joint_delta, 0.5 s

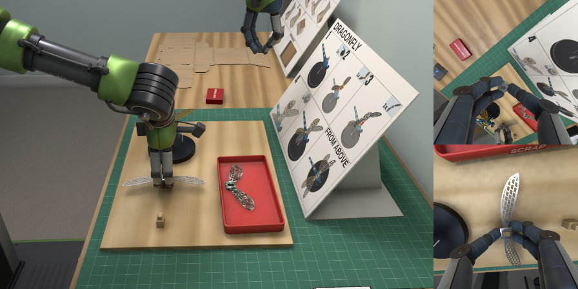R joints 2 10 59 41 -75 75, 488 -166 35, 0 -1 -100, -1 -100 1, 14, tips 0 -15 145, 12 16 147, -12 16 147. L joints -7 35 52 28 -56 134, 714 103 211, 0 0 -100, 73 -69 0, 5, tips 0 11 144, 12 -13 145, -12 -9 145. Torso joints 841. Base. Camera 569 -835 544, 3 84 -54, 100 -4 0

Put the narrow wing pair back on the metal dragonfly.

R501490534496481515486t500512495i500488496m500488496 L500500500500500500496t500484492i500518492m500508497 B500500500
